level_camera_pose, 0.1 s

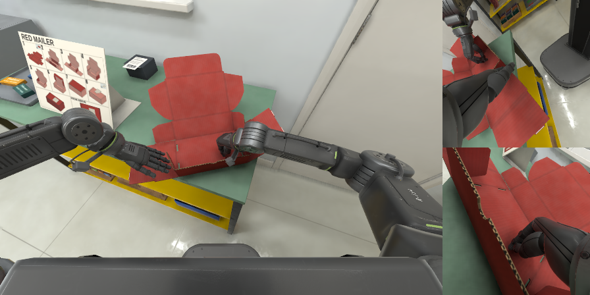R 12 512 338, 0 100 1, -66 -1 75, 0, tips 11 43 101, 18 37 103, 3 41 104, -10 42 102, -24 44 92. L -254 462 242, -24 97 -2, -97 -24 -9, 24, tips 46 -87 62, 23 -121 81, 4 -126 89, -15 -121 83, -34 -104 70. Base. Head 0 54. Camera 1285, 0 81 58, 100 0 0
R503628335500600501434499575000t500500500i500500500m500500500r500500500l500500500 L437616310476597498403476491024t500500500i500500500m500500500r500500500l500500500 B500500500 E500500

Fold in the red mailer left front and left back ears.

R503630334500600500434500575000t507526482i498485490m501491496r500501500l500501500 L437616313475597498403475494024m500497496r498498498
